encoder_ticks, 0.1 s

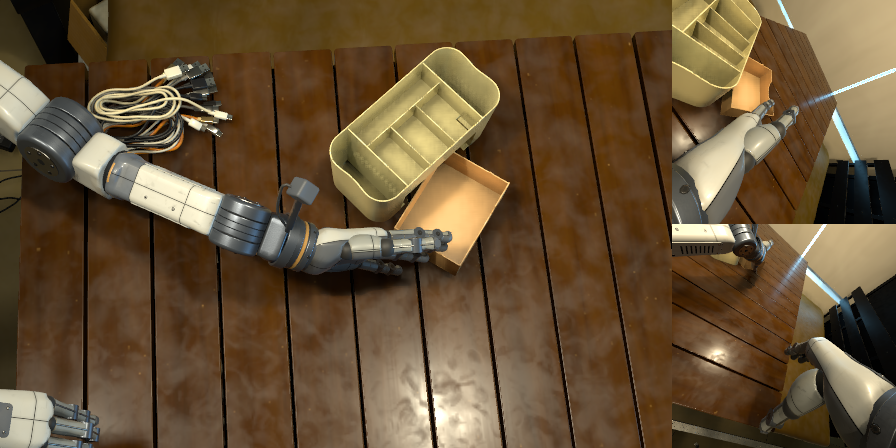R joints 99 26 -74 75 -95 75 -168, 550 -39 131, 0 0 -100, 79 62 0, 96, tips 15 -12 123, 21 106 124, 4 106 125, -13 107 122, -28 104 102. L joints 73 6 14 31 -35 -41 131, 771 348 105, 98 -12 -15, -4 -89 46, 49, tips 69 -87 87, 34 -146 93, 7 -157 98, -23 -148 93, -49 -123 83. Torso joints 433. Camera 879 44 1266, -19 26 -95, 76 65 2
3174,2347,1212,2898,967,2907,131,96,15,-12,123,21,106,124,4,106,125,-13,107,122,-28,104,102,2882,2116,2211,2406,1653,1586,3541,49,69,-87,87,34,-146,93,7,-157,98,-23,-148,93,-49,-123,83,433

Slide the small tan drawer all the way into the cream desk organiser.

3174,2346,1211,2898,967,2907,131,96,15,-12,123,21,106,124,4,106,125,-13,107,122,-28,104,102,2876,2126,2219,2418,1671,1586,3518,48,69,-87,87,34,-146,93,4,-155,100,-22,-151,90,-49,-124,82,433
